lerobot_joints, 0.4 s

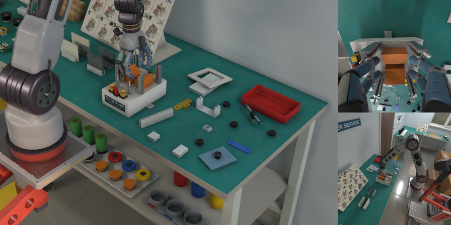R joints -9 27 119 -10 36 18, 767 44 109, 0 -10 -99, 100 -2 0, 64, tips 18 -40 147, 18 40 147, -18 40 147, -18 -40 147. Torso joints 355. Base. Camera -389 -1053 1100, 62 51 -59, 64 -76 2
{"j1.pos": -8.5, "j2.pos": 26.6, "j3.pos": 118.9, "j4.pos": -10.1, "j5.pos": 35.9, "j6.pos": 17.7, "grip.pos": 51, "thumb_x.pos": 18.4, "thumb_y.pos": -40.2, "thumb_z.pos": 147.0, "index_x.pos": 18.4, "index_y.pos": 39.9, "index_z.pos": 146.6, "middle_x.pos": -18.4, "middle_y.pos": 39.7, "middle_z.pos": 147.0, "ring_x.pos": -18.4, "ring_y.pos": -39.9, "ring_z.pos": 146.6, "t1.pos": 355.0, "forward.pos": 0.0, "left.pos": 0.0, "turn_left.pos": 0.0}

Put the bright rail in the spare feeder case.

{"j1.pos": -8.2, "j2.pos": 21.9, "j3.pos": 117.2, "j4.pos": -8.8, "j5.pos": 42.2, "j6.pos": 15.7, "grip.pos": 51, "thumb_x.pos": 18.4, "thumb_y.pos": -40.4, "thumb_z.pos": 147.0, "index_x.pos": 18.4, "index_y.pos": 40.6, "index_z.pos": 146.2, "middle_x.pos": -18.4, "middle_y.pos": 39.9, "middle_z.pos": 147.1, "ring_x.pos": -18.4, "ring_y.pos": -40.0, "ring_z.pos": 147.1, "t1.pos": 355.0, "forward.pos": 0.0, "left.pos": -0.1, "turn_left.pos": 0.0}
